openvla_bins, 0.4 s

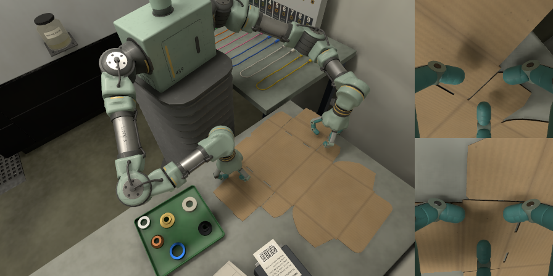R 103 133 941, 26 52 81, 91 -41 -3, 48, tips 0 -32 132, 28 16 133, -28 16 132. L 463 1 990, -3 63 78, 95 -23 22, 48, tips 0 32 133, 28 -16 133, -28 -16 133. Base. Camera 869, -12 -58 -80

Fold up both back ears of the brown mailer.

174 163 89 122 104 96 87 128 128 127 128 128 128 128 128 128 137 132 116 125 104 94 87 128 128 128 128 128 128 128 128 128 128 128 128
